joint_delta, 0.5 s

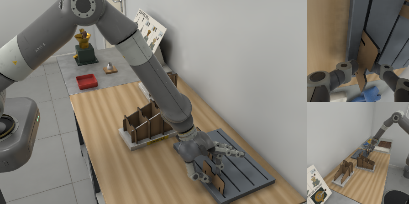R joints -9 48 -15 103 -23 8 0, 715 -88 55, 40 -22 -89, 88 36 31, 18, tips 0 -10 175, 30 126 155, 0 31 178, -30 126 156. Torso joints 855. Camera 415 -767 825, 13 83 -55, 99 -16 -1

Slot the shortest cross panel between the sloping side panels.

R499501499500500498501482t500512493i500500500m500484495r500499501
